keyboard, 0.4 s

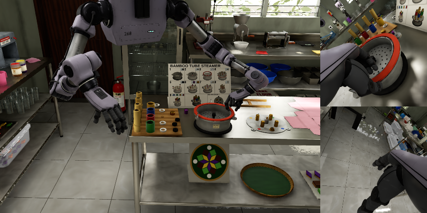R -175 473 860, 0 100 0, 89 0 -45, 96, tips 15 -12 123, 26 105 124, 5 106 125, -16 106 122, -40 102 103. L 420 696 1453, -12 99 0, 99 12 -3, 29, tips 15 -25 124, 22 -69 125, 5 -69 125, -11 -41 64, -27 -37 58. Base. Camera 806, 0 43 90, 100 0 0

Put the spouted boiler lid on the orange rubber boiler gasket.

L> r13 ring 0 1 1
